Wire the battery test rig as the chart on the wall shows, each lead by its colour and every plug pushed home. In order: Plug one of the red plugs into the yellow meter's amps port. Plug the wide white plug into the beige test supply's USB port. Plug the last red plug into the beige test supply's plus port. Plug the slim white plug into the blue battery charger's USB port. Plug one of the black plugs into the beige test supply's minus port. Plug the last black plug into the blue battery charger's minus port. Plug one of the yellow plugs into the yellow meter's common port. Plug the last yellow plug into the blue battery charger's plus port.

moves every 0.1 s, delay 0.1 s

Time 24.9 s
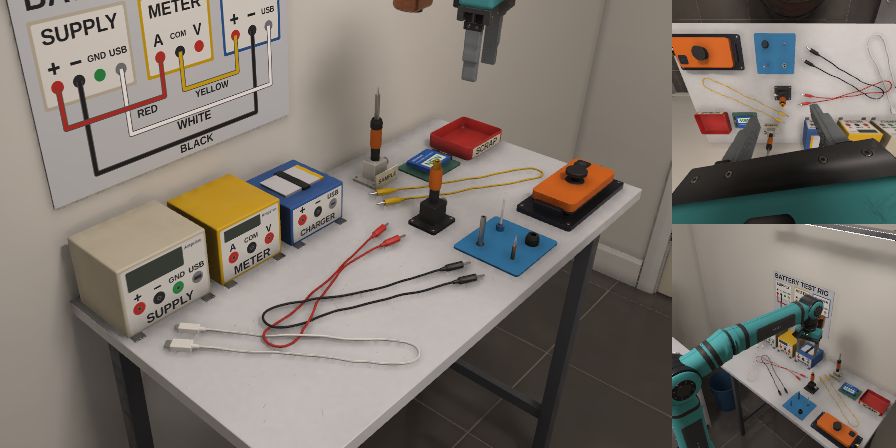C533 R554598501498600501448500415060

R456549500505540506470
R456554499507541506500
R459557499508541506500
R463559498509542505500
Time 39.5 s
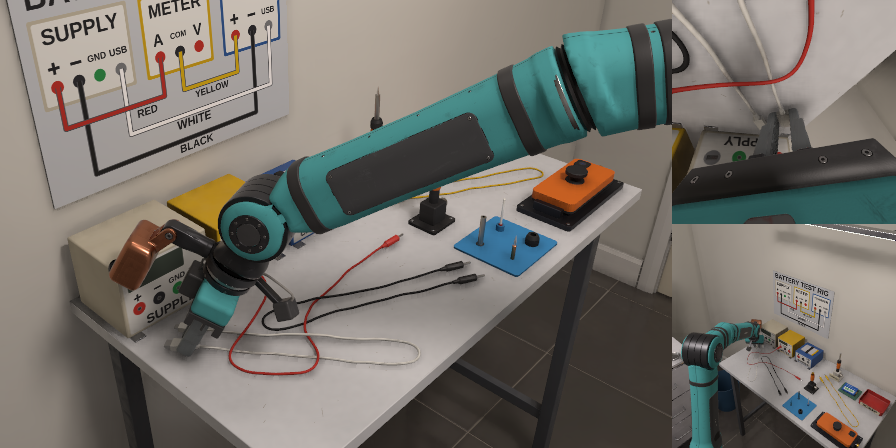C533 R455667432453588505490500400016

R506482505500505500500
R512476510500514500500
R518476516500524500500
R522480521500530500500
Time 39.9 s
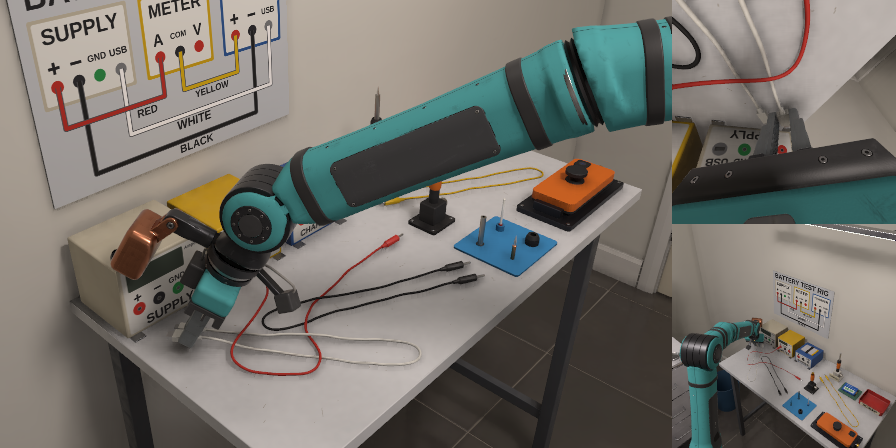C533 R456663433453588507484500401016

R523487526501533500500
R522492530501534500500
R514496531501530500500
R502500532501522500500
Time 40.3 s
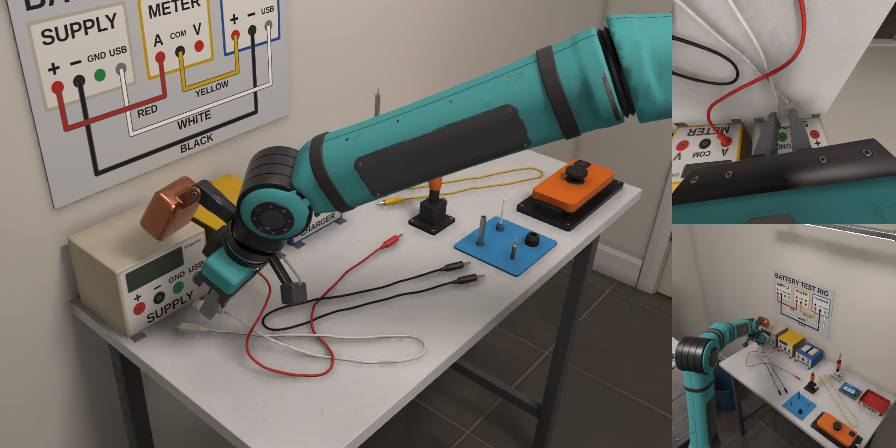C533 R464658441459588523449499414016

R492501528501513499500
R488501521
R491499512
hold
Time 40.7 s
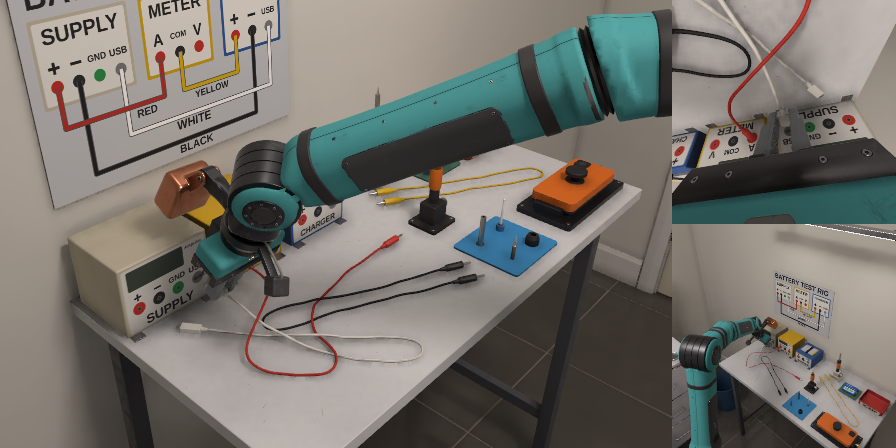C533 R463658451465588532433500426016

R499499501
hold
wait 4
R500499501
R499499501499500501500
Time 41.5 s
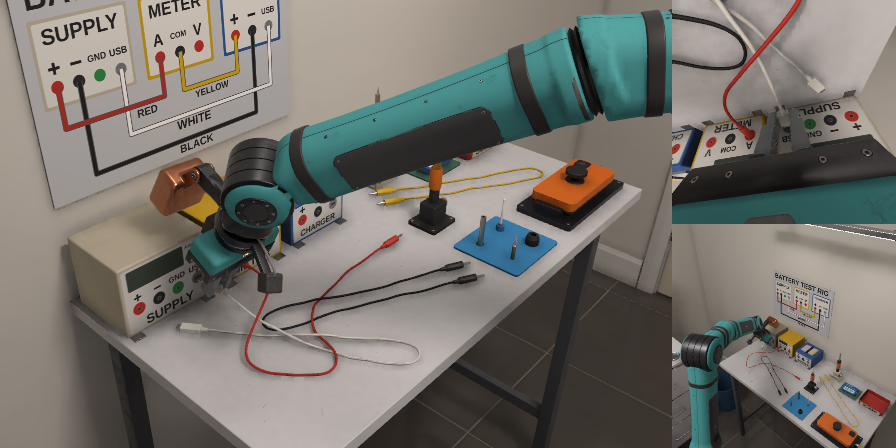C533 R462658452465588532433500426016

R497499503
R496498504
R496498505
R496499505
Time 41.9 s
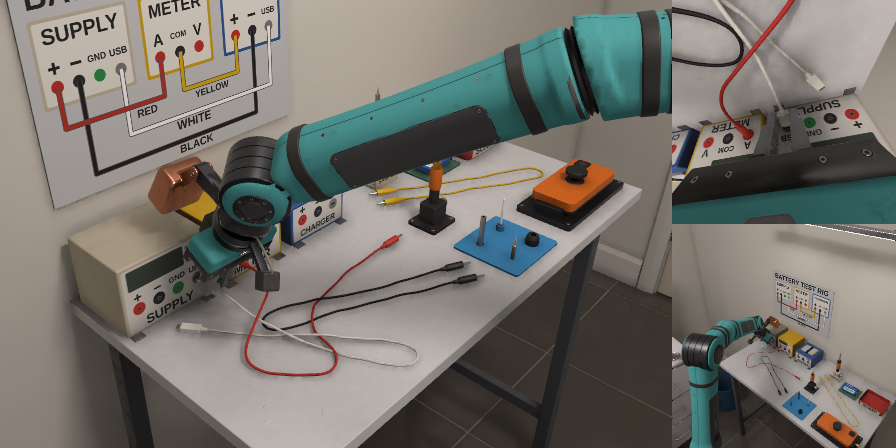C533 R461658453465588531433499426016

R497499504
hold
hold
hold
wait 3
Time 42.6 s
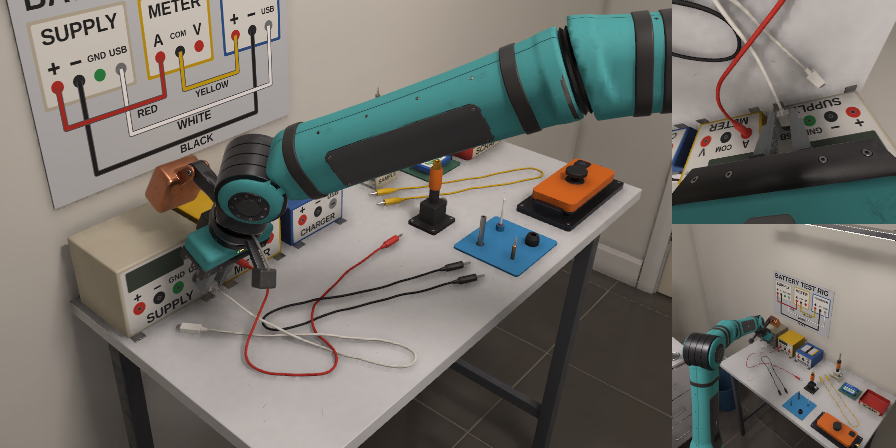C533 R460658454465589531433499426016

R498499503
R496498505
R494498507
R493498507
hold
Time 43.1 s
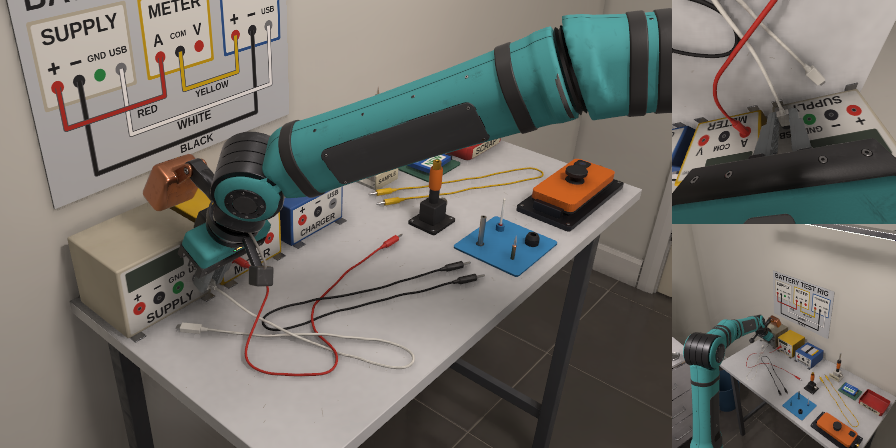C533 R459658455466589530433499426016

hold
R498499503
R500499502
hold
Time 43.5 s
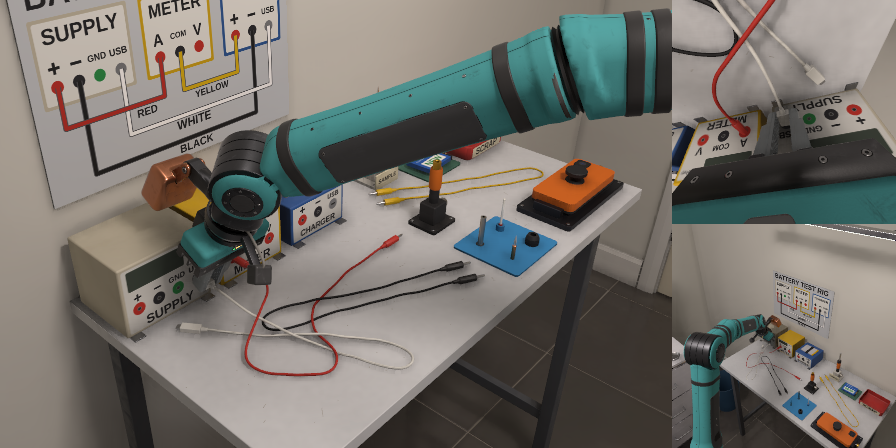C533 R459658455466589530432499426016

hold
R500498502
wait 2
R500498502501500501515
R500498502501500501511
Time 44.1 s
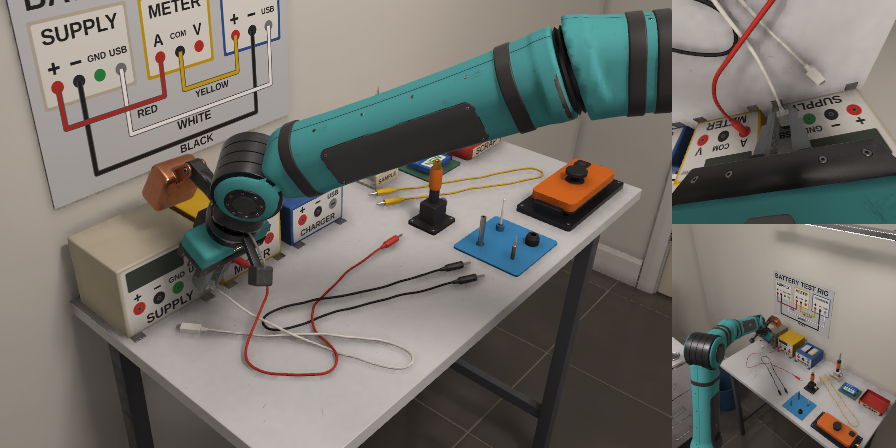C533 R459658455465589531433499426016

hold
hold
R502495499
R504488498
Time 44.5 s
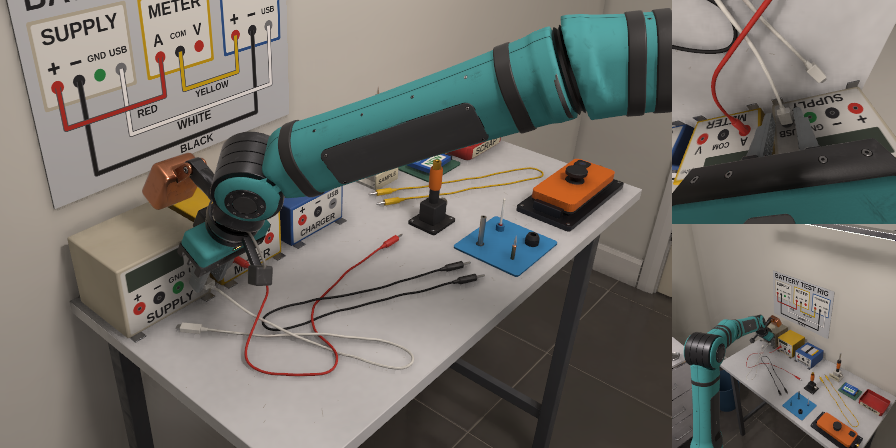C533 R458658456465588531433499426027

R512482501500505500500
R525480508500515499500
R540484519499525499500
R553490530499532499500
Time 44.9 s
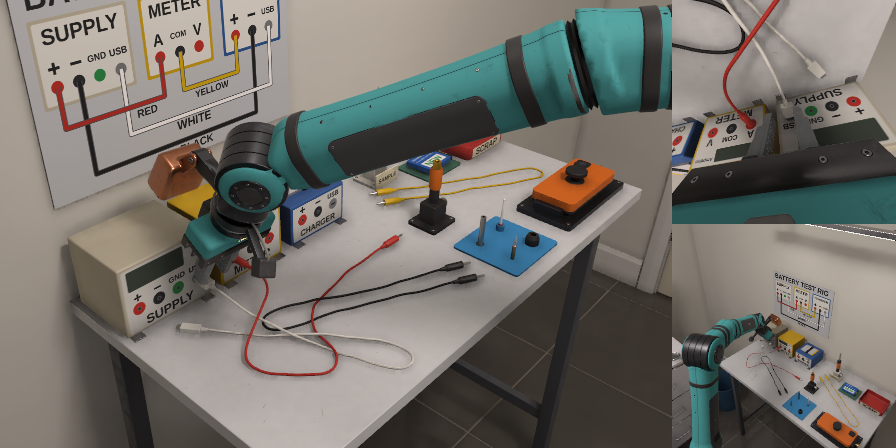C533 R462654456467588533428499430027

R561497538499535499500
R565501543499537499500
R567503545498537499500
R567504545498538499500
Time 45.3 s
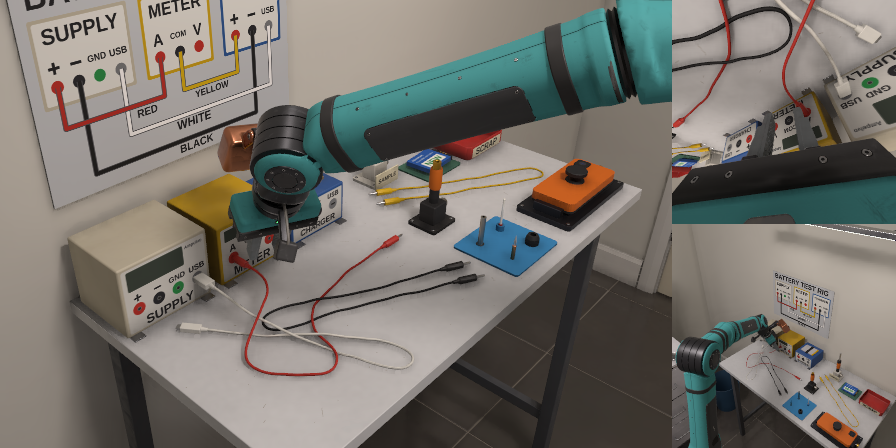C533 R482652467482589542407499464027

R567504545498538498500
R567505545499538498500
R564505543499537498500
R560505538499537499500
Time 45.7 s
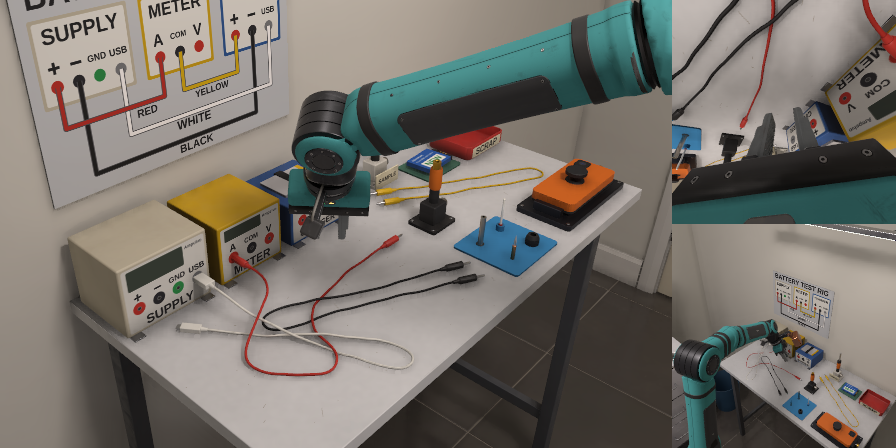C533 R505654481502591542400499508027

R549506531499537499500
R537508523499536500500
R525508515499531500500
R515507509499522500500
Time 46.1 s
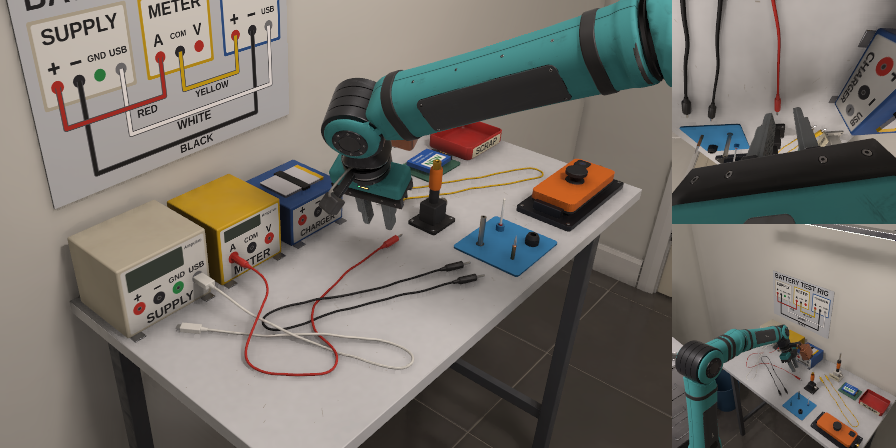C533 R522656491518591537411499545027

R508504505500513499500
R504503501
hold
hold
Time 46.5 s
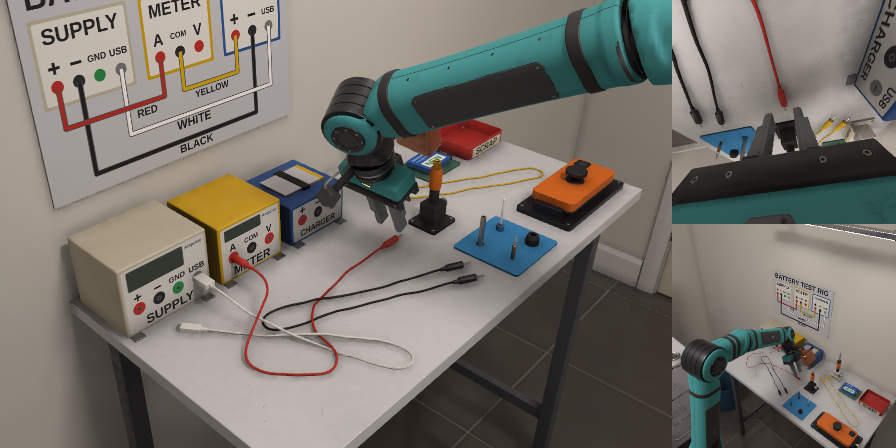C533 R527658495526592531425499566027

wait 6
R500499499
hold
hold
hold
R499507499500500500493
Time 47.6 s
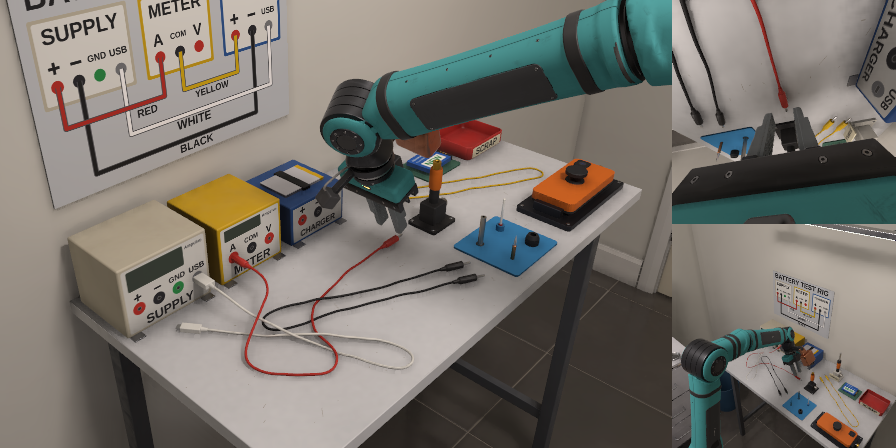C533 R527659495527591530426500567027

R497515499
R497521499500501500500
R498520499
R500515499
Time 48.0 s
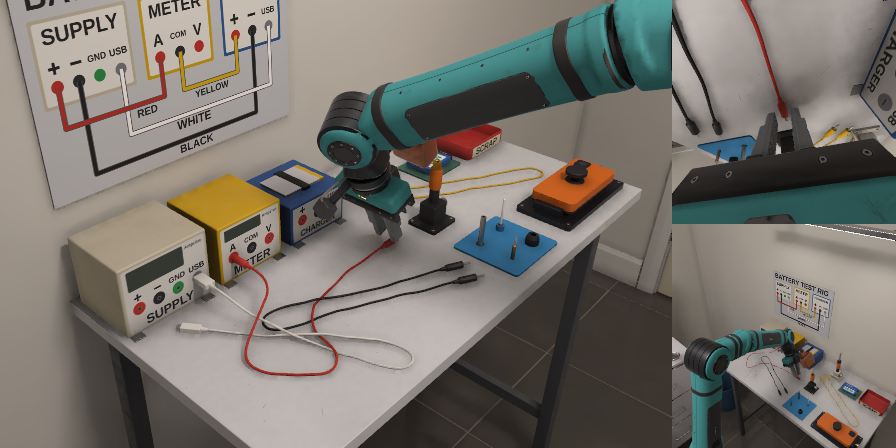C533 R526663494527591530426500567020

R500511499
hold
hold
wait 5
R500501499500500501480
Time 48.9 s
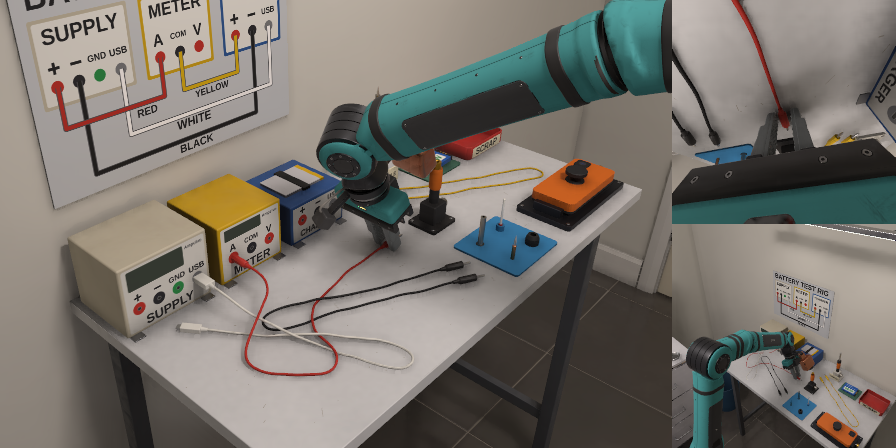C533 R526667494527591530426500568020

hold
R500501500
hold
R499498499
R497491497500500500500
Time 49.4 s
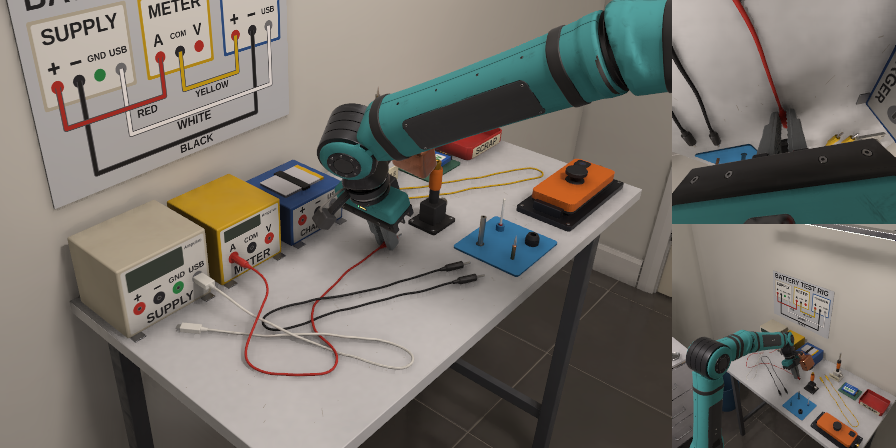C533 R526667494527591530426500568010

R491484491500495500500
R483478481500486500500
R473478469500477500500
R463479460500471500500
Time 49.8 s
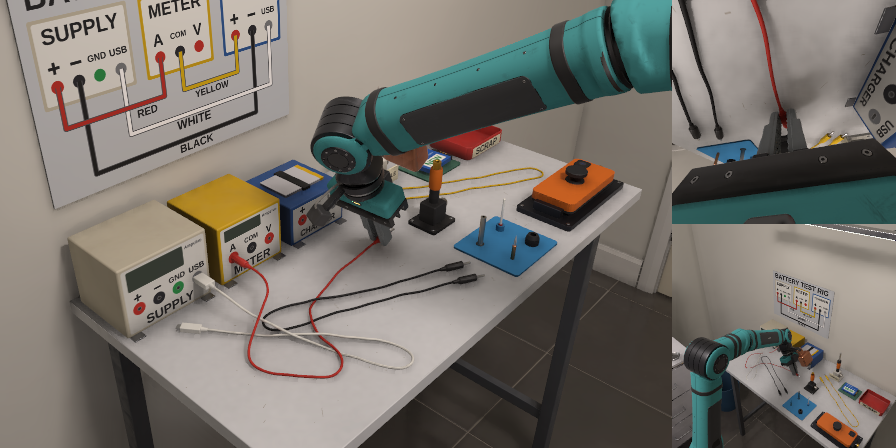C533 R523664492525591532422500563010

R456481454500469501500
R453484450500468501500
R452487447499468501500
R451490446499468501500
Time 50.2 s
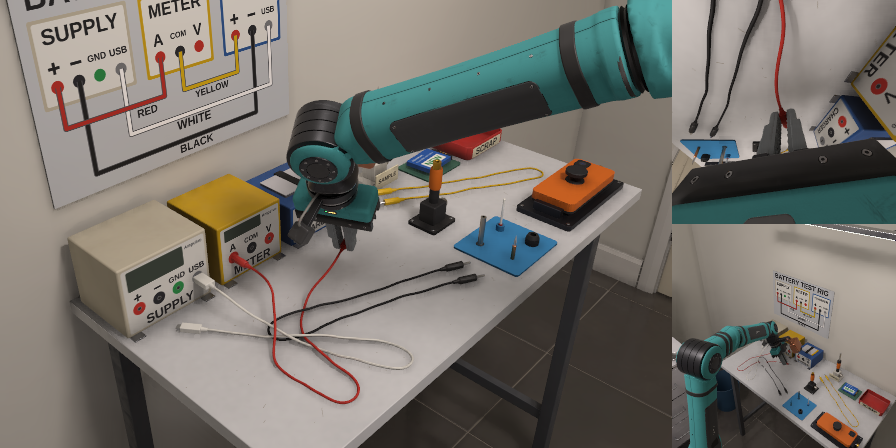C533 R506657475511591540404500527010

R449492447499469501500
R449495448500469501500
R449497450500468501500
R450498451499468501500
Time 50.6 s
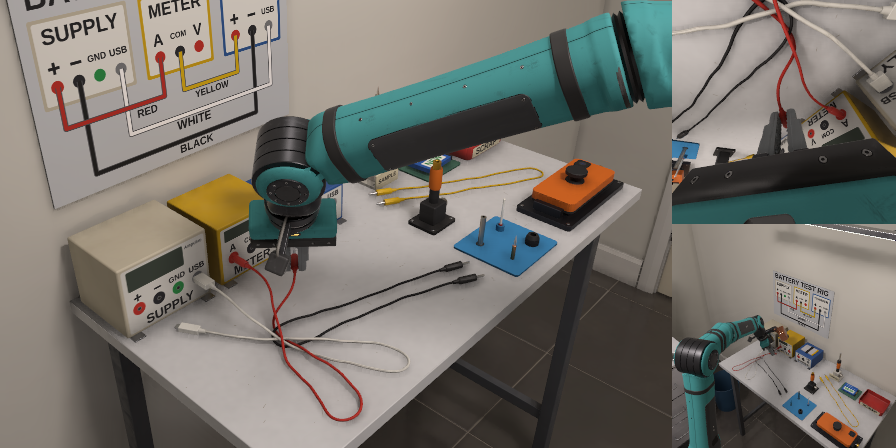C533 R487654458496591541401500489010

R449498451499468501500
R447500451499468501500
R446504453499468501500
R445507457499468501500
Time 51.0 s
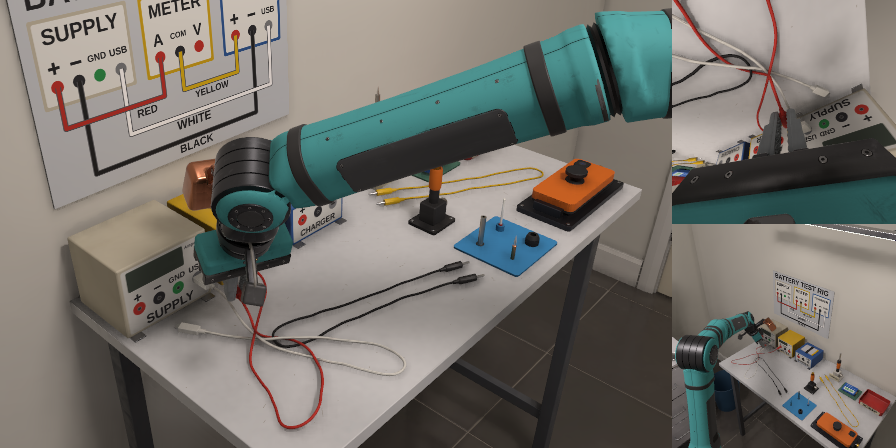C533 R469654441481591536412500452010

R449509467499473501500
R456509480500480501500
R467507494499488501500
R478505503
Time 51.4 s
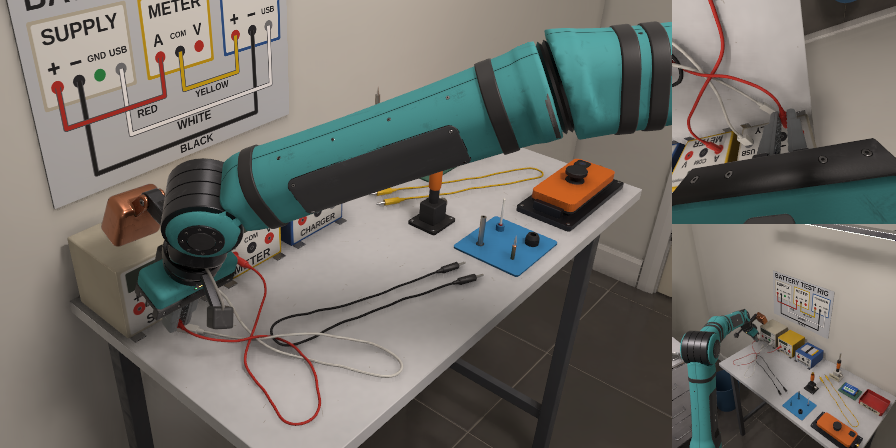C533 R451658431471591529430500428010

R487501506
hold
hold
hold
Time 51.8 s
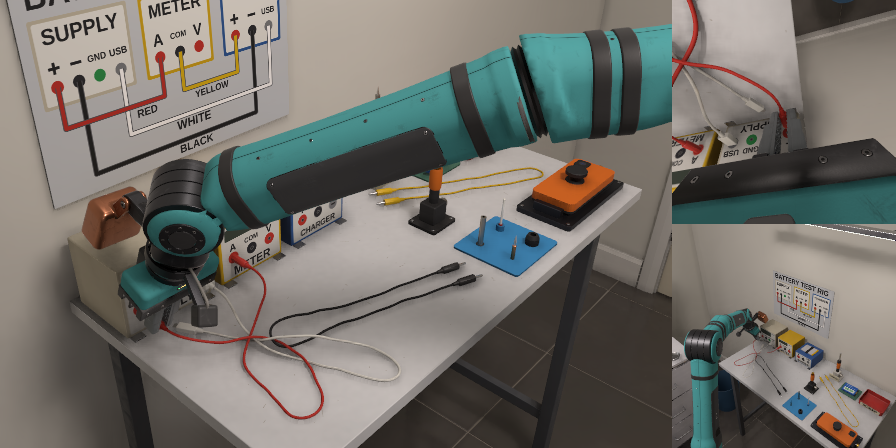C533 R446659432470591527433499426010

hold
hold
hold
hold
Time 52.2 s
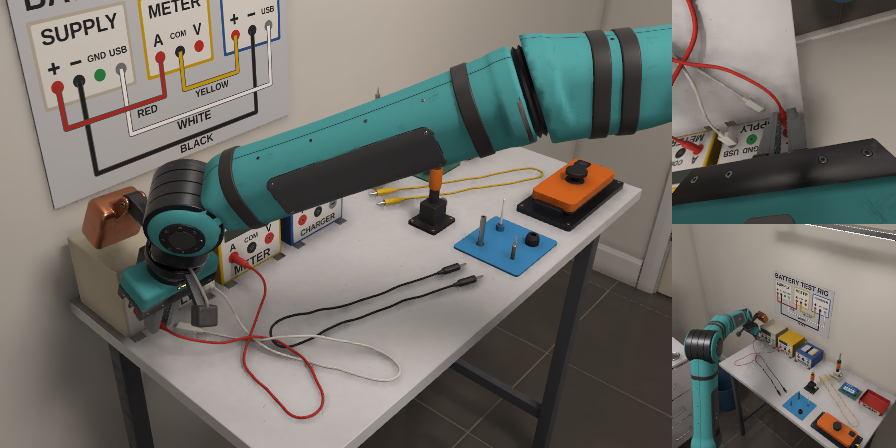C533 R446659432470591527433499426010

hold
hold
R501498501
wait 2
R501499502
R501499503
R499499504
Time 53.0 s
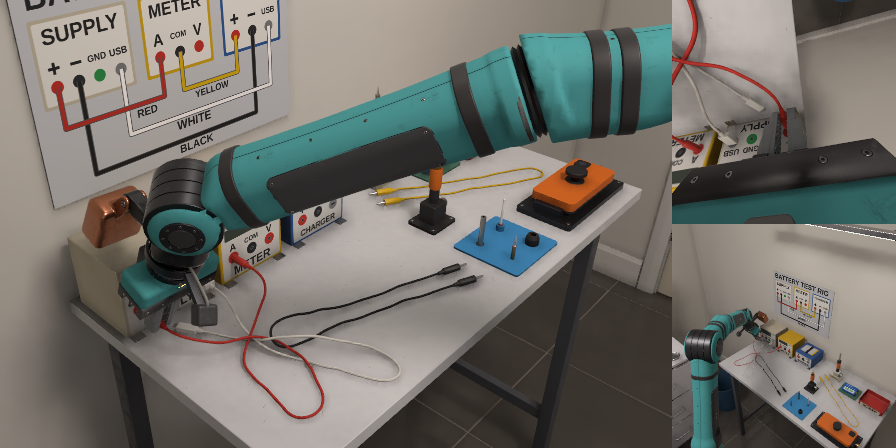C533 R446659433470591527433499426010

R497498504
R496498505501500500500
R496498505
R497498504
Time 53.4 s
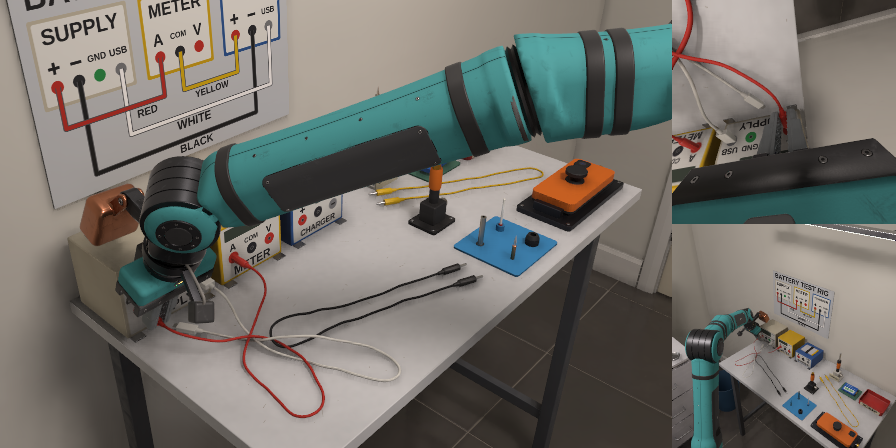C533 R445659434470591527433500426010

hold
hold
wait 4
R499497502
R496497504
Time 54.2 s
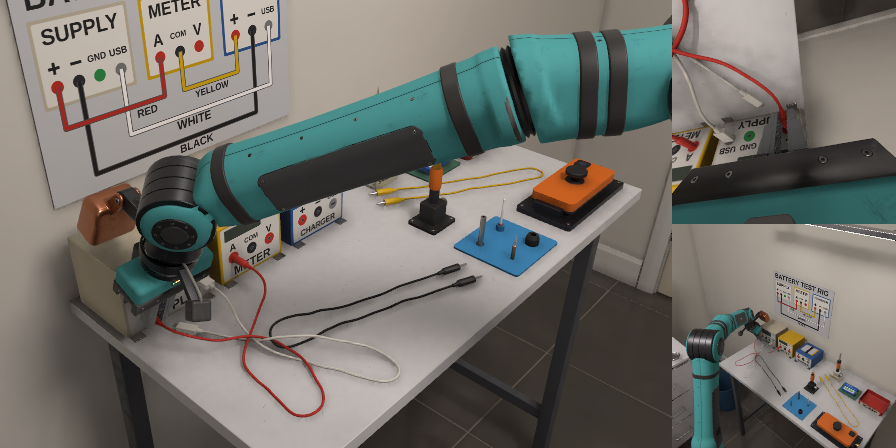C533 R444659435470592527433500426010

R494497506
R494497507
R494497507
R493497507
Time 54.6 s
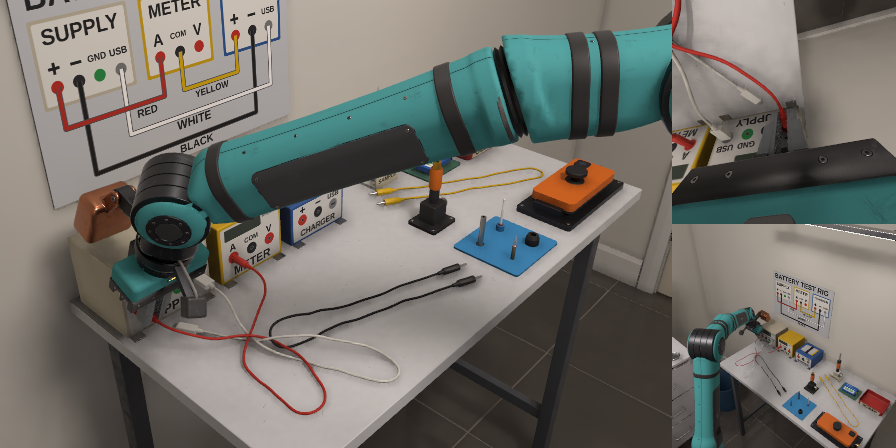C533 R443659436471592527433500426010

R494497506
hold
R498498503
R500498501
hold
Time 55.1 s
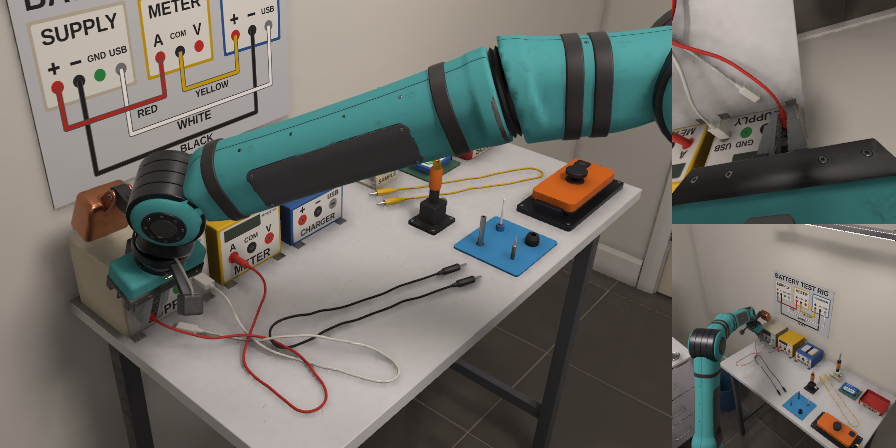C533 R442659437471592527432500426010

R500498501
hold
hold
hold
R500498502500500501514
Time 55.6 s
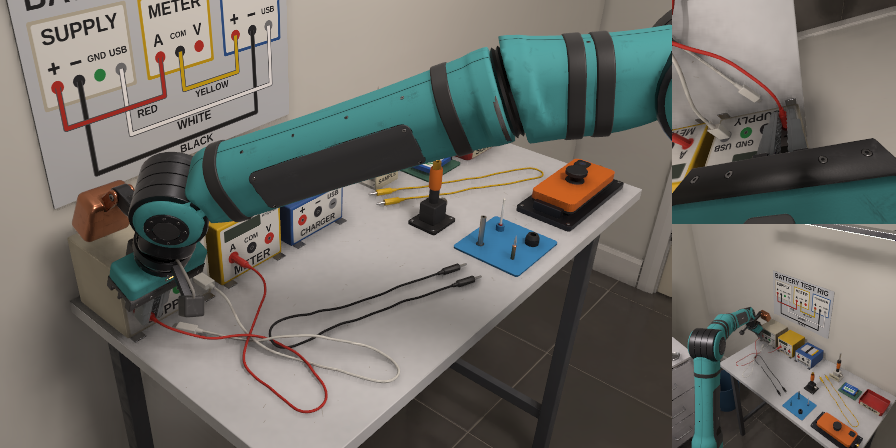C533 R442659437470592527433500426010

R500498502500500501512
hold
hold
R502494499
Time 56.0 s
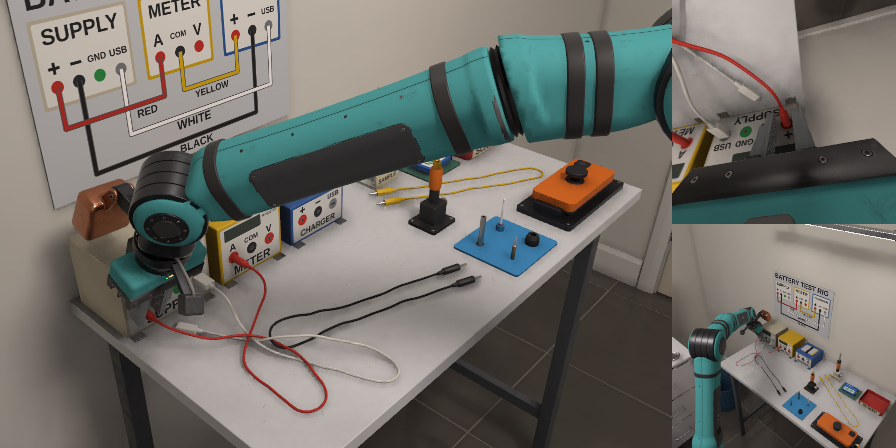C533 R442659437470591527433500426022

R504487498
R508482498501496502500
R514480500503489504500
R519485504505481507500
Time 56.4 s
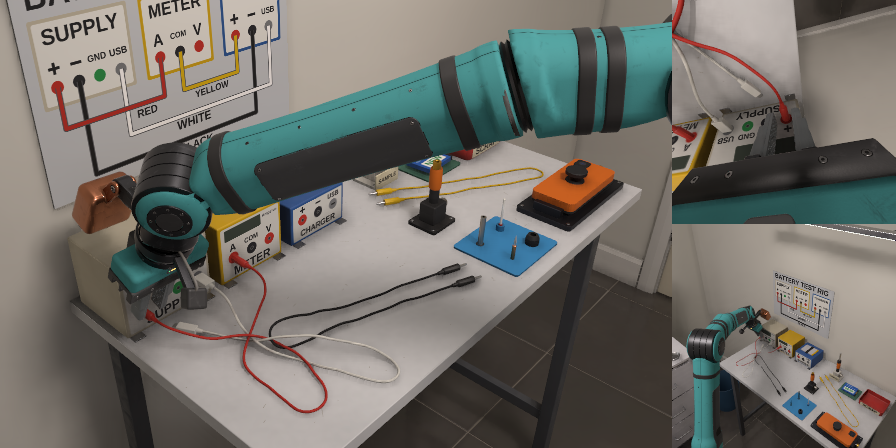C533 R442656437469591527433500426022

R523493510506478509500
R524505513505477510500
R522512514504477510500
R517514510503479508500
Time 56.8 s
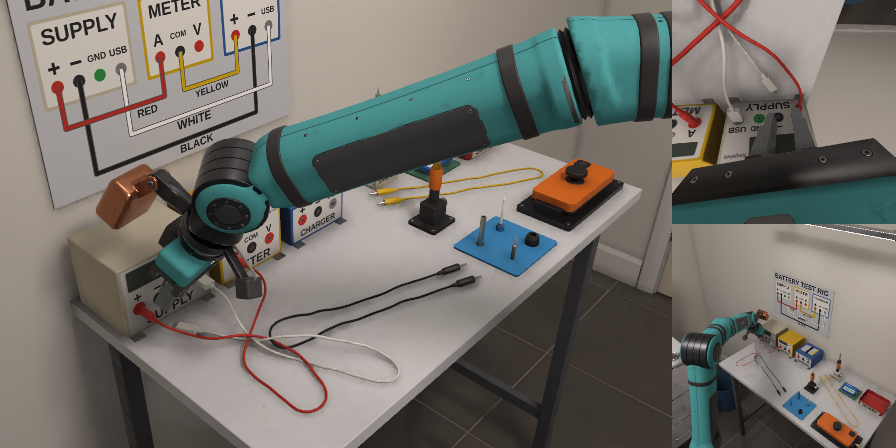C533 R450654439453585523456500410022

R510511506502484506500
R505507502501491504500
R502503501
R501500500500499501500
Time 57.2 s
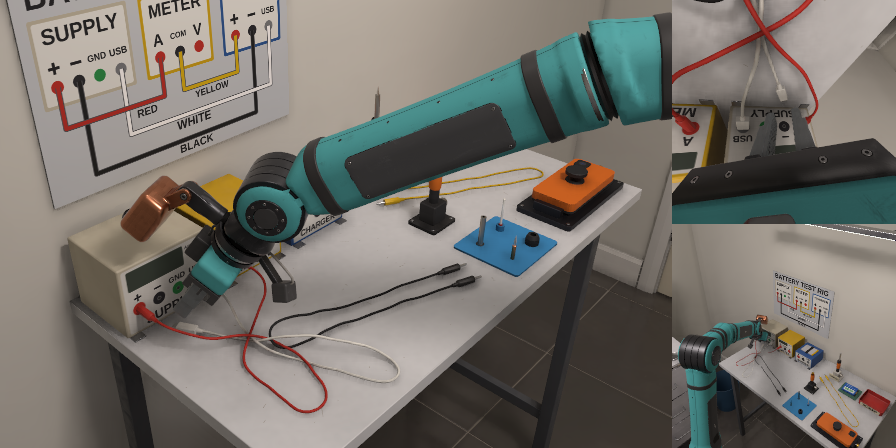C533 R454658441444581516473500404022

hold
hold
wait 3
R502506499
R503514497
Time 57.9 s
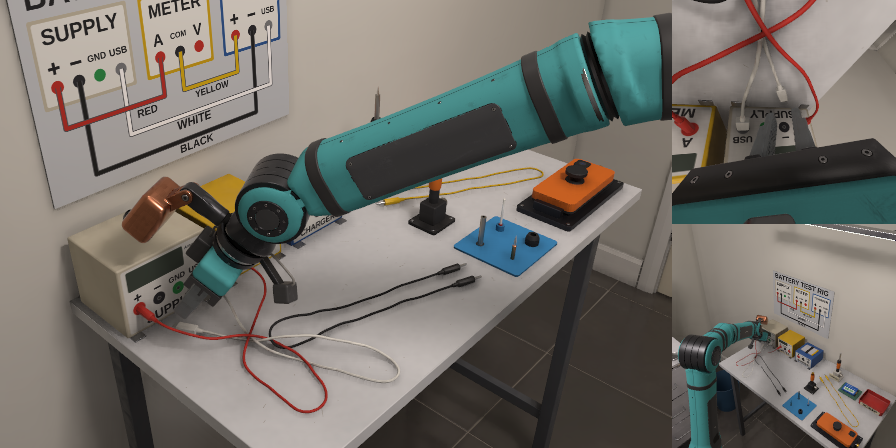C533 R454658441443581516473500404022

R503520497
R503520497
R502516499
R501511499
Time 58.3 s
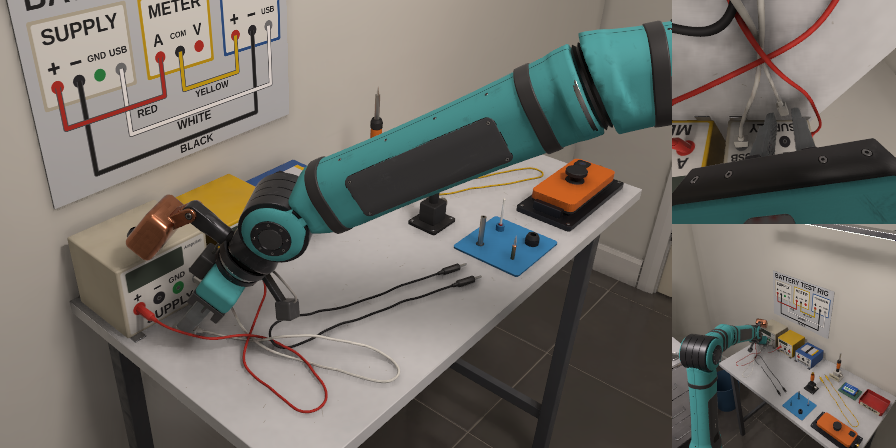C533 R454665440443581516473500404022

R501505500
hold
hold
hold
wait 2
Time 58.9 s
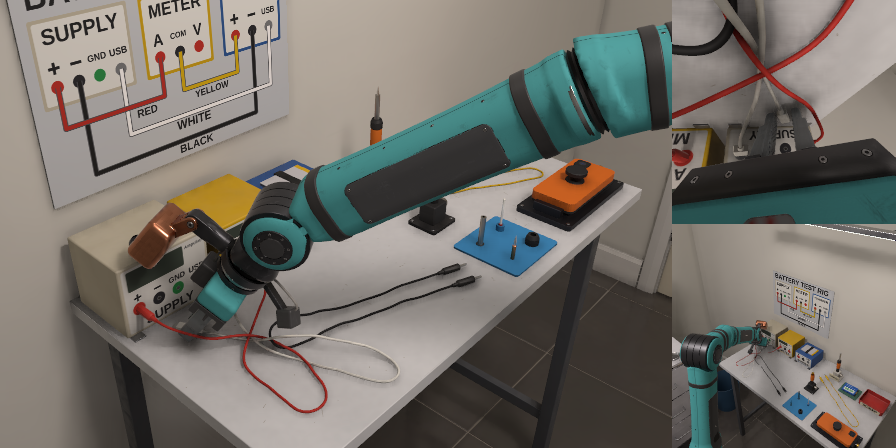C533 R455667440443581516473500404022

hold
R500500500500499500478
hold
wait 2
R501496501
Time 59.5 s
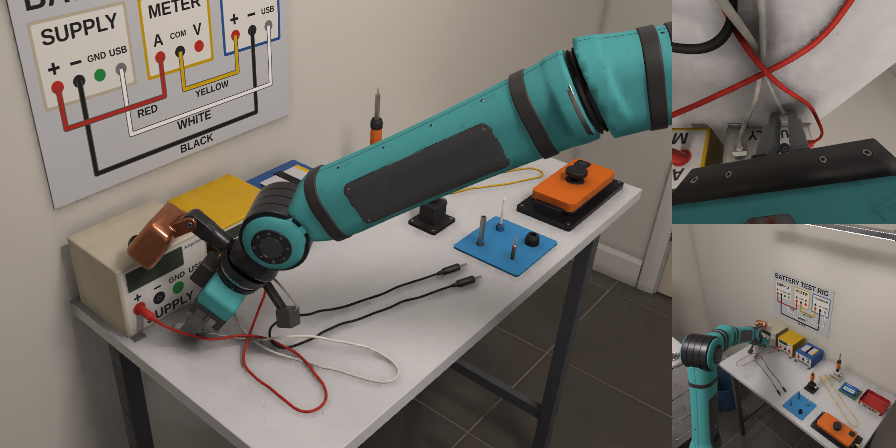C533 R454667440443581515474500403012

R502490500
R505478503500503500500
R512466508500507500500
R523461519500511501500
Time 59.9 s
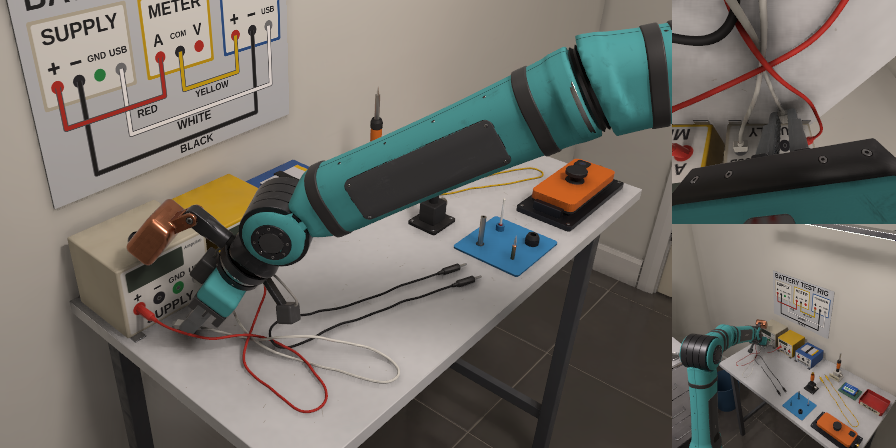C533 R454666440443581515474500403012

R536466532500513500500
R547474544500514500500
R551482551500515500500
R552487555501515500500
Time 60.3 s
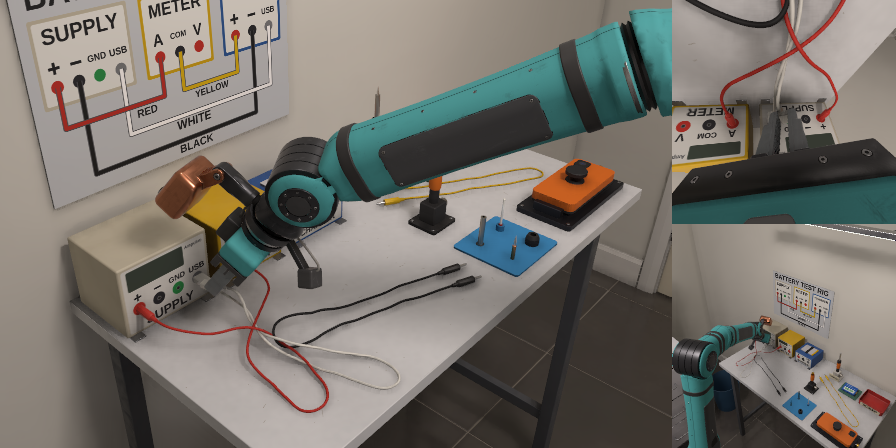C533 R465653449446581523460499408012

R550491556501514499500
R547494559501514499500
R544497561500514499500
R544501562501514500500
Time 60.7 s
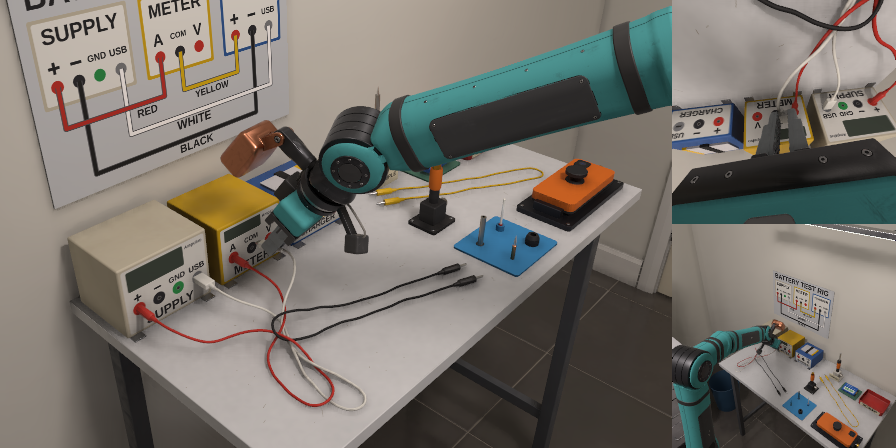C533 R483649468450581532445499416012

R546505561501512500500
R547509557501509500500
R547513553
R539516546
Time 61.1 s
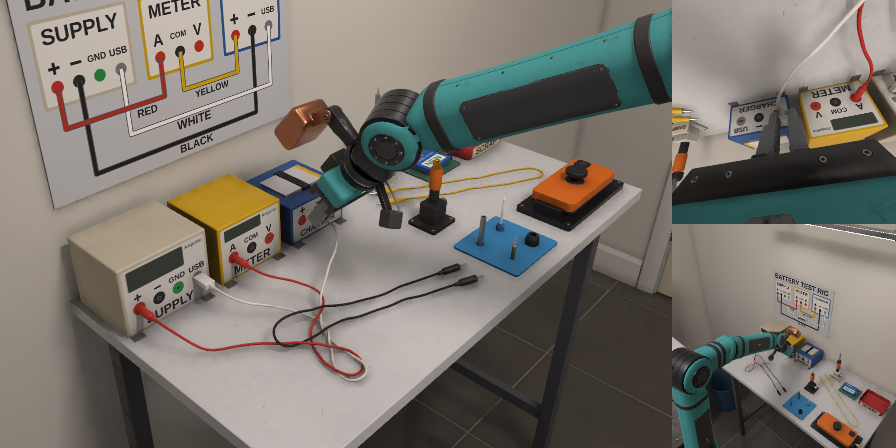C533 R497650486455581538435499424012

R527516540
R512513530
R501508521
R496503511
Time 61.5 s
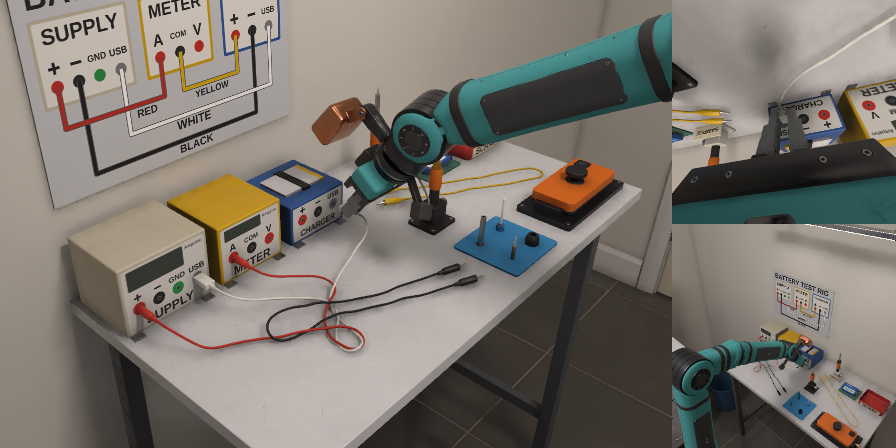C533 R510657502456581539433499426012

hold
hold
hold
hold
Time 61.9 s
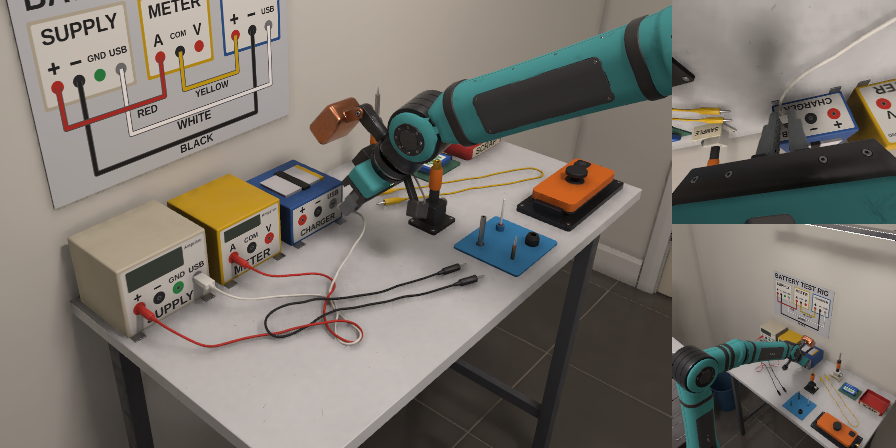C533 R509658505456581540432500426012

R500499500
hold
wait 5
R500498498
hold
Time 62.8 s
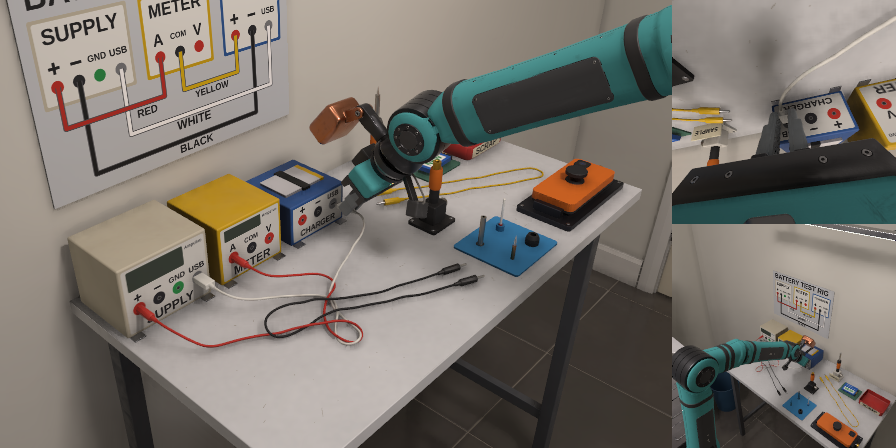C533 R509658506456581540432499426012

hold
R501499499
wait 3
R500499500
R499499501
R498499502
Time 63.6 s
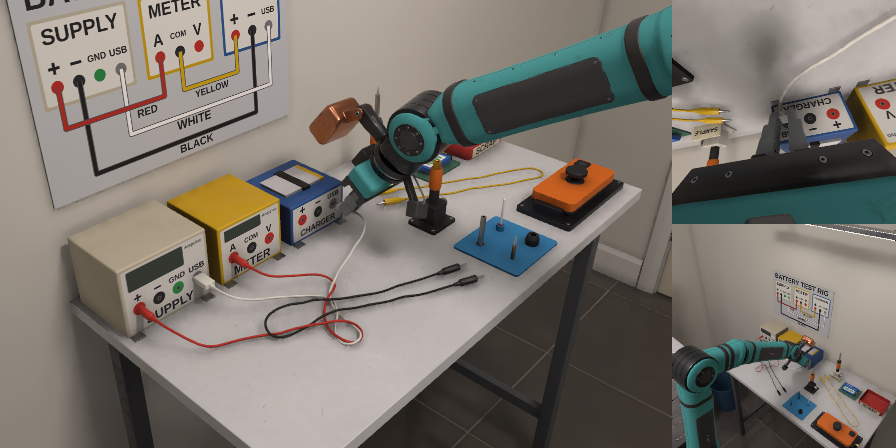C533 R509658505456581540432499426012

R496499503
R495498503
hold
R498498501
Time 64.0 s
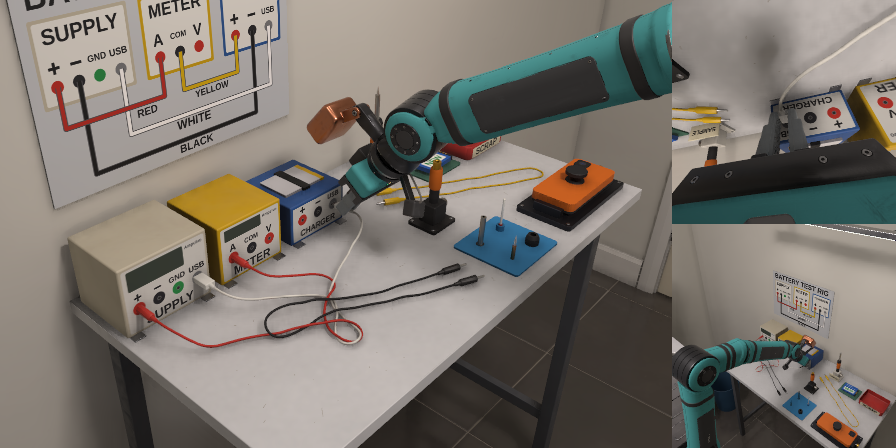C533 R508658506456581539432499426012

hold
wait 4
R497498502
R495498503
R494498504
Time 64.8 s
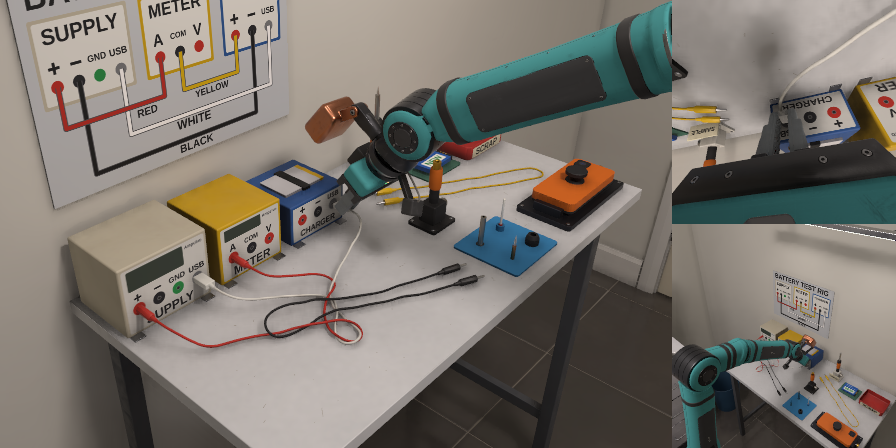C533 R508658507457581539432500426012

R494499505
R495499504
hold
R498499502
R500499500
